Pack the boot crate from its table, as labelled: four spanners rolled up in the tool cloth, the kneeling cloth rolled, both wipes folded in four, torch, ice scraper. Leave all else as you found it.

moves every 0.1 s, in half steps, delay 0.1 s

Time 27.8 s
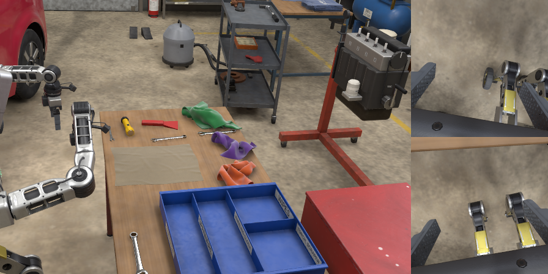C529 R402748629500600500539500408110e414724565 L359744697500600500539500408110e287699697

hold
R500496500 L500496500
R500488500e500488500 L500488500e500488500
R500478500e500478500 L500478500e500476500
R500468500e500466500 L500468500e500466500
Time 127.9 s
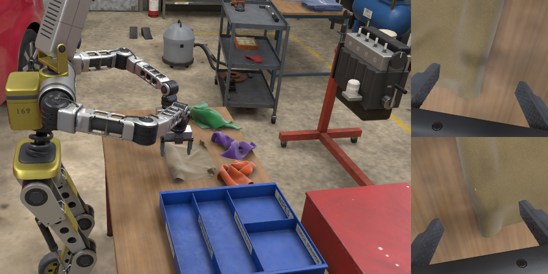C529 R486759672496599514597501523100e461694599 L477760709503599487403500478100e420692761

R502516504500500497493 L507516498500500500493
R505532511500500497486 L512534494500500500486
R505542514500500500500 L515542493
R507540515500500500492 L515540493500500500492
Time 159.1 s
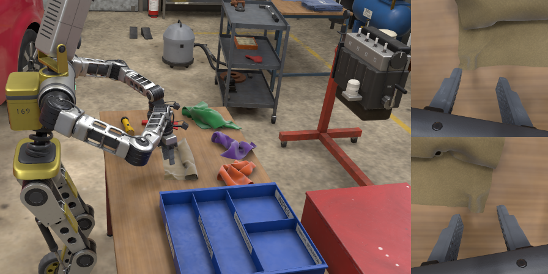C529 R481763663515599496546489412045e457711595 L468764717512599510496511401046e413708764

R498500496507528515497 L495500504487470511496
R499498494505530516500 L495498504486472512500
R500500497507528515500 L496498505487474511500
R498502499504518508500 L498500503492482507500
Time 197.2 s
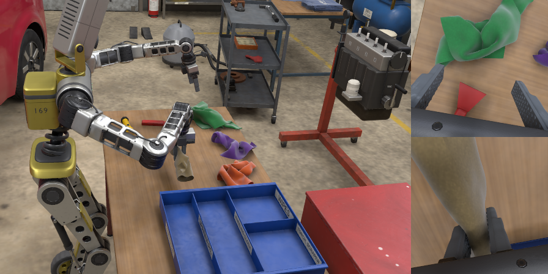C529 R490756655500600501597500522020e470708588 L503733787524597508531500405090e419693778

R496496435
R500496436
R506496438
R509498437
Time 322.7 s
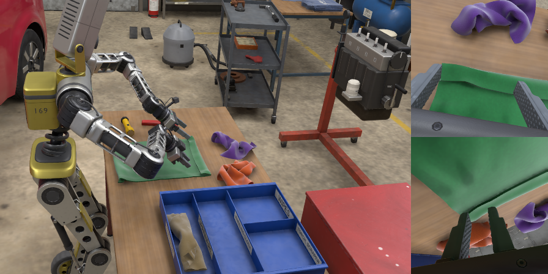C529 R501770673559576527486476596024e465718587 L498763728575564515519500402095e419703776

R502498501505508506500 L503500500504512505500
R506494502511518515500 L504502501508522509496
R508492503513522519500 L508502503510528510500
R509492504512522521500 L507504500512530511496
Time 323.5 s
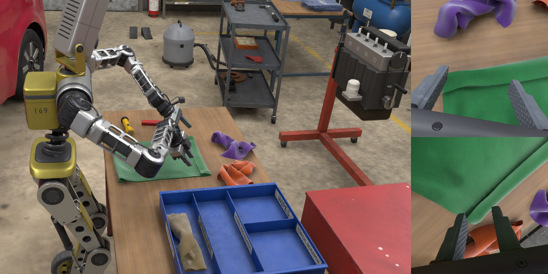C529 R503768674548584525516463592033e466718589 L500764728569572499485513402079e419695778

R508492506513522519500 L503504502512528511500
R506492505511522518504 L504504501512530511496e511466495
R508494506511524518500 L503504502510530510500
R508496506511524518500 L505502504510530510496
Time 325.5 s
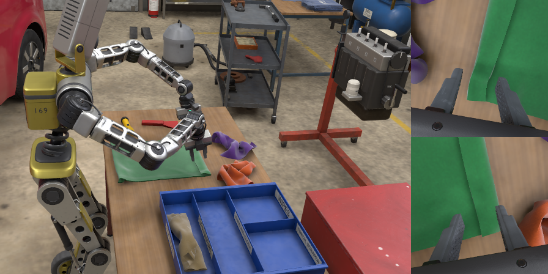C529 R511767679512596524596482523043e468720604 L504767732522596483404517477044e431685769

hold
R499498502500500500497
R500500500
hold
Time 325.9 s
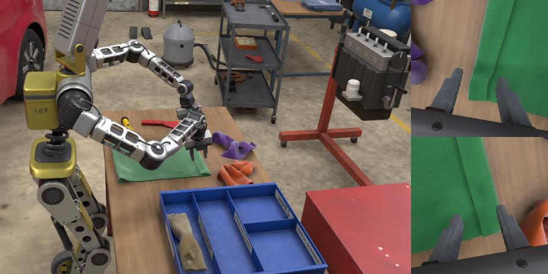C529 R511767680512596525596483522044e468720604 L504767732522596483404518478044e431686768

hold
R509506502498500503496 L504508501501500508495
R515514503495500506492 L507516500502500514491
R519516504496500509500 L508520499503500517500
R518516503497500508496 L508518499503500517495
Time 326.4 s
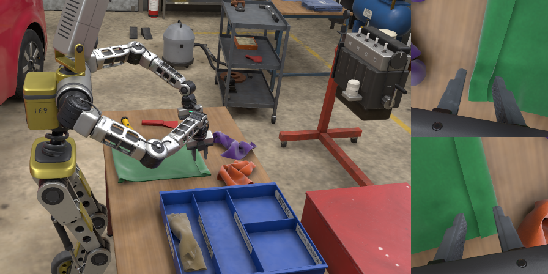C529 R513769680509597523596486522036e468719607 L505769732517597484403513478035e434687766

R519516501497500508500 L508518499503500517500
R520516503494500508496 L508520499504500515496
R519516504494500508500 L508520499504500515500
R516516505497500508500 L508518496502500514500
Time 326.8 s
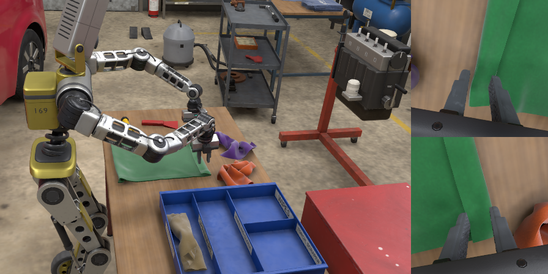C529 R517772680503598520597493522028e469718614 L506773732505599486402502478026e439692758

R515518503497500508500 L505520496501500513500
R510520503498500506500 L501522498502500511500
R503524502498500506500 L500522500501500508500
R500524500498500506503 L498520499501500506500
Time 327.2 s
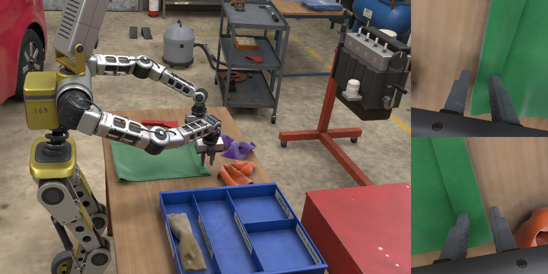C529 R520776681497598518597499523028e469715623 L508777731495599487403492478026e444697749

R500514500 L500512500500500503500
R502504501500500500495 L500506500
hold
R500500500
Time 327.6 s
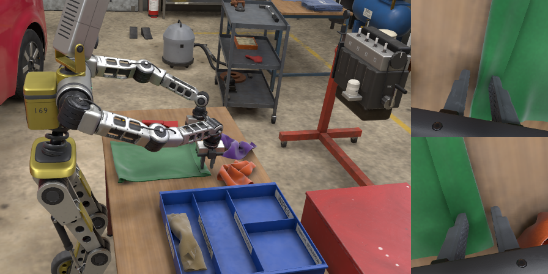C529 R520779681494598517597502523026e468715626 L507780731492599488403490478026e445700746

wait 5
R499500502
hold
hold
hold
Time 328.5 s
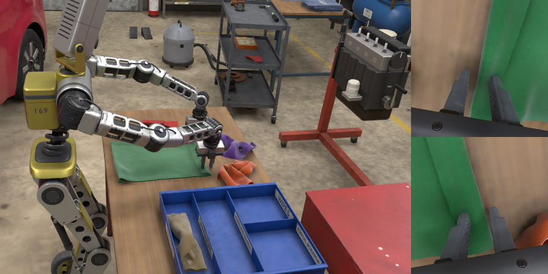C529 R520779681495598517597501523026e468715626 L507780731492599488403490478026e445700746

hold
R500504500 L500504500
R500506500 L498506499
R499506502 L498506499
R499506502 L500506500
R500506500 L500508500
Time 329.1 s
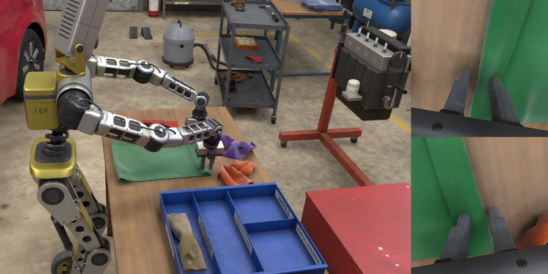C529 R520780682495598517597501523026e468715627 L507781731492599488403490478026e445700745

R500506500
R500506500
R500506500
hold
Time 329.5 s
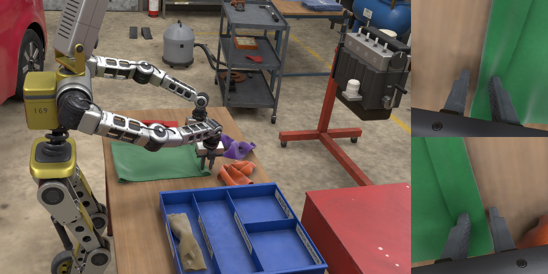C529 R520781682495598517597501523026e468715627 L507781731492599488403490478026e445701745

hold
L498506499
R500506500
R497506500500500500495 L498508499502500501495
R496506499 L497508498
R494508498500500500490 L492506497500500500489
R494508498 L492506497
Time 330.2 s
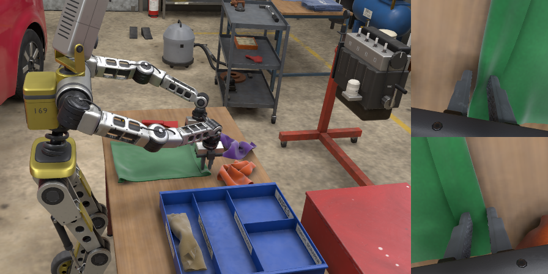C529 R519781682495598517597501523016e468715627 L507781731492599488403490478016e445701745

R494508498500500500493 L494508498499500502494
R492508497 L494506498
R492508497499502502497 L492508497500500500497
R492508497 L491508498
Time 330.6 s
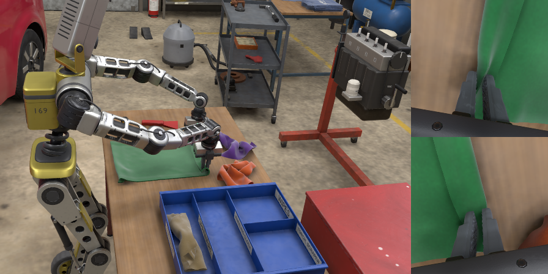C529 R518781682495598518597501523005e468717625 L506781731492599488403489478007e444700747

R494510495 L491506498
R494508495
L494508498
R497510498 L496508499
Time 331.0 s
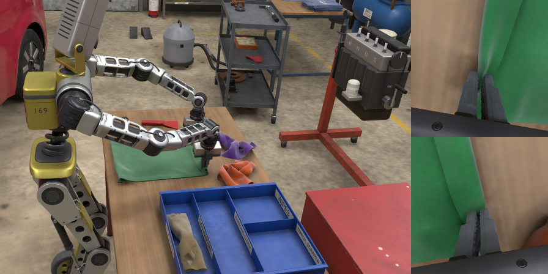C529 R517780681495598518598501522005e468717623 L505781730493599488403490478007e443699749

hold
hold
R496502495499500492500 L496502502502500491500
R495496494497500483500 L496496502503500480500
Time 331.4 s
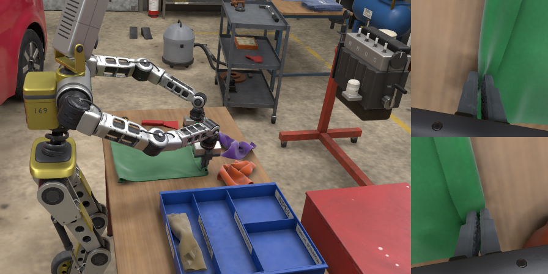C529 R517780681496598517598500522005e468718623 L505781730493599488403491478007e443699749

R495492494498500479500 L495490504503500472500
R495488496499500477500 L496486502501502471500
R494488495502500477500 L496486502503502472500
R492486497503500475500 L494488501506500472500
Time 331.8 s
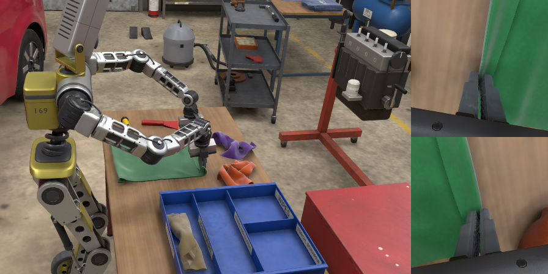C529 R516778681511598517596485522004e467721614 L504779731513599489403510478006e438694760

R492488497506500475500 L491486498506500472500e479466529
R492488497506500475500 L491486498506500472500e478470526
R490492497506500475500 L490490497506500475500
R490496497505498476500 L488494496505500476500
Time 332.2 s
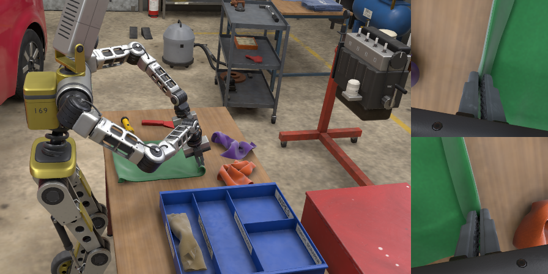C529 R514776680530593520592466521004e466724605 L502776730533594493407531479005e433687767

R490494497505498479500e496506482 L488494499505500476500e475510524
R486496495505500479500e489510472 L487496498507500478500e472520524
R485498497505500479500 L487498498507500478500
R486500495505500479500 L488496496507500478500
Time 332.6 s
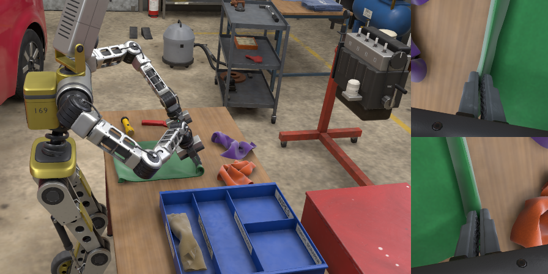C529 R511775680544586524585451520004e464726599 L499775730548588497414547481005e428688772

R489502495504500481500 L487498498505500479500
R488504496505500484500 L487502498504500481500
R488506496505500484500 L488504499504500481500
R488508496505500484500 L488506496505500484500
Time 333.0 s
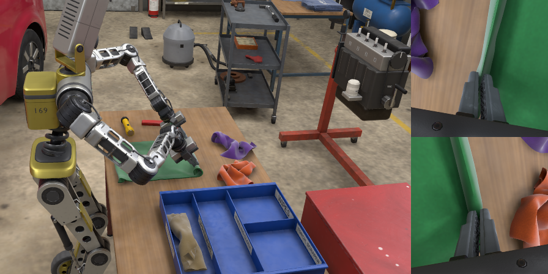C529 R509775679555579527577439518004e461729595 L497774729561579499422560482005e423693776

R488506496503500485500 L485508497505500484500
R488506496503500485500 L487506498505500484500
R487506498502500487500 L487508498502500487500
R487510498502500491500 L488510496503500490500
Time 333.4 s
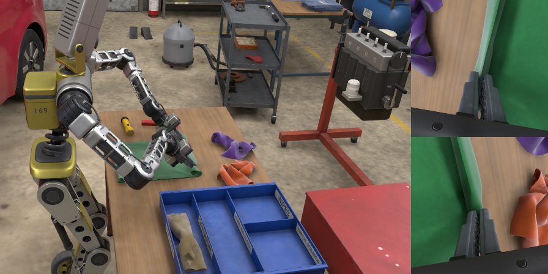C529 R506776678564571529570430517004e457732592 L494776728570572501430569484005e419699777

R488510496502500491500 L488510496502500491500
R488510496502500491500 L490508497502500491500
R492508497 L491506498
L496504499501500498500
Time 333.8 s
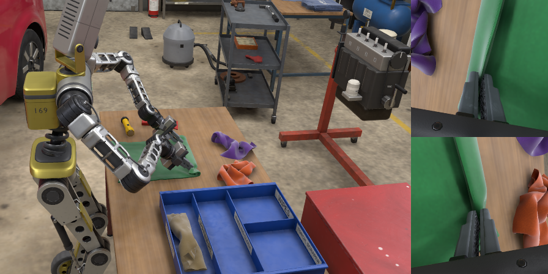C529 R503778678568566530565426516004e455735590 L491778727574567502434574485005e417703778

R500502500
hold
R500500500500500500506 L500500500500500500505
R502496501502502501500 L502496501
R503492502502502501505 L502494501501498498505
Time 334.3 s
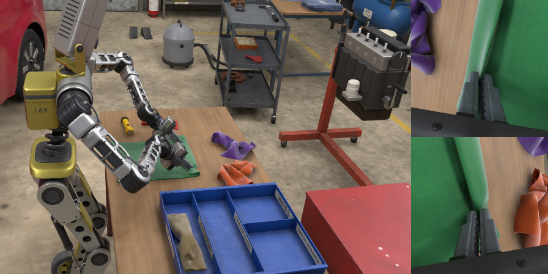C529 R503778677569566530565426516010e454735590 L491778727574567502434574485010e417704778

R505490504 L503494502
R503492502 L502494501
R497492500 L497492500
R491490498 L491490498e499488504
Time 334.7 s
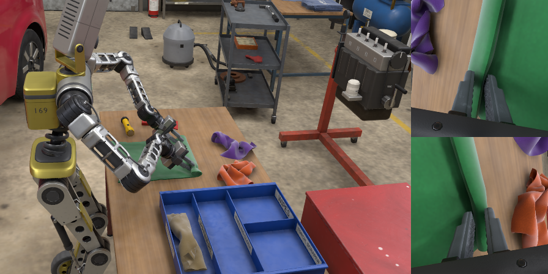C529 R504777678568566530565426515015e455735590 L492777728575566503435574485015e417703778

R488488493 L486488499
R488488493 L486488499
R491492496 L490492500
hold
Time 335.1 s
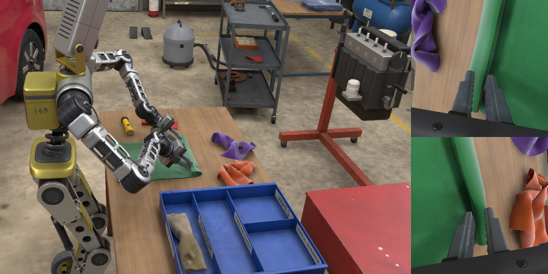C529 R502774677568566530565426515015e455735589 L489774728575566503435574485015e416701779

hold
hold
R506494502497500515504 L507496500497500515504
R510488503494500528508 L512488501494500528508
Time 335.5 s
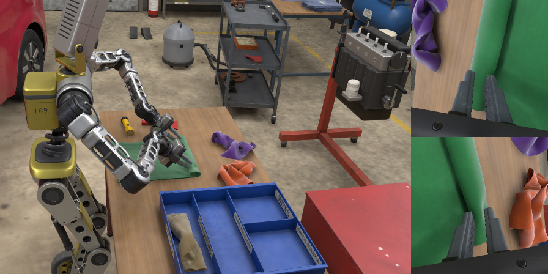C529 R501774677568566530565426515015e454735589 L489774728575566503435574485015e415701780

R514484505492500534500 L516482502491500533500
R512484504491500536503 L513486502491500536503
R512484504492500534500 L513486502492500534500
R514488505491500533500 L513488502492500534500
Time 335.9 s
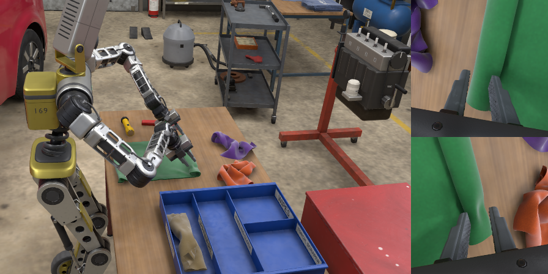C529 R504771677551582526581444518026e460729593 L491771728558581499420557482026e420692778

R514496505491500533500 L513494502491500536500
R514500505492500534503e511488523 L515498503490500535503e532474474
R513504502492500534500e520474537 L515502503490500535500e533486472
R515500503492500534500 L515502503492500534500
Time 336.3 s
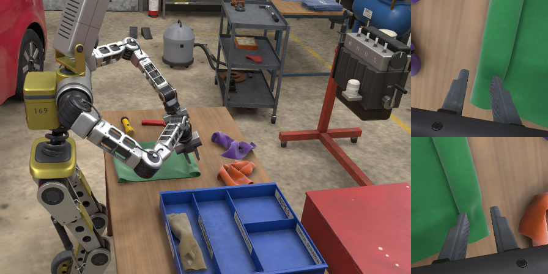C529 R507770678530593521592466521029e464725599 L495770729536593494408534479029e426684773

R515498503491500533500 L516502502492500534500
R515500503492500534503 L514502501491500536503
R515500503492500534500 L514500501491500536500
R515498503492500531500 L513500502492500531500
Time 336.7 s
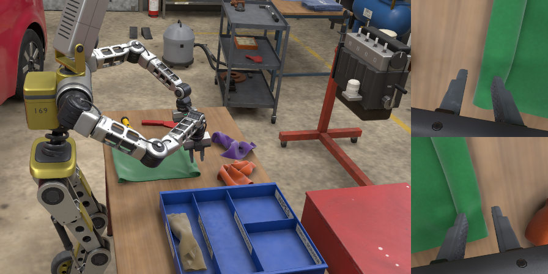C529 R510770679505599516597492522032e468719609 L498770730512599489403509478032e433686766

R509498502494500518500 L509500502494500518500
R503500500498500506500 L502500501498500506500
L500500500
hold
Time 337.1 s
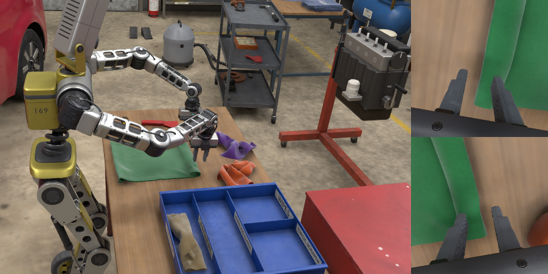C529 R512770679490599512597507522032e470715618 L500770730496599485403493478032e438690760

hold
hold
R500500500
R500506500499500504500 L497506500499500504500
R496516499497500510500 L496516499498500509500
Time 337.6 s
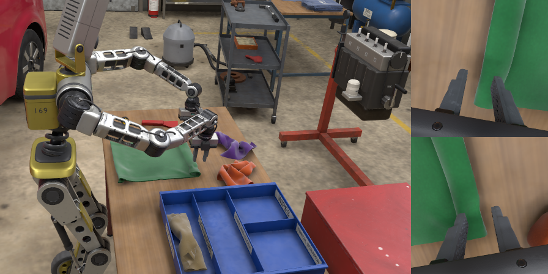C529 R512770679490599513597507522032e470715618 L500770730497599485403493478032e438690760

R494522501498502513503 L495524496498500513503
R493524500498500516500 L495526496498500516500
R496526499498500516495 L492526497498500516495
R496526499497500515500 L491524498498500516500
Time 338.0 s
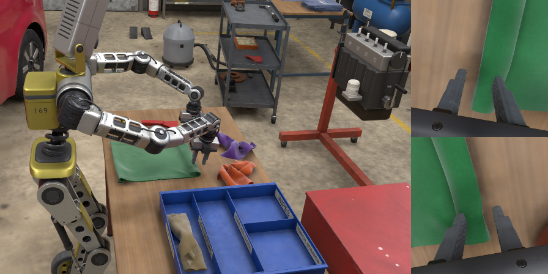C529 R511774679481598511596516522035e469715624 L499774729488598484404484478035e441694755

R494518501497500510500 L496518499498500513500
R497508500 L498510499
hold
hold
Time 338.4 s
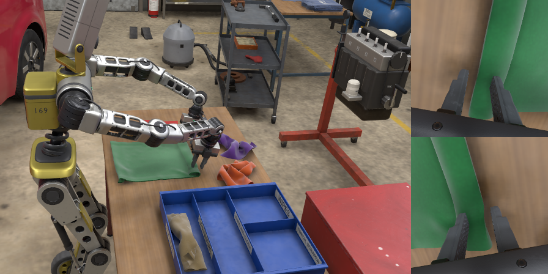C529 R510778679473596510595524521030e468713631 L498778729479596483406475478030e443699750

hold
hold
hold
R500502500
R498504499 L498502499
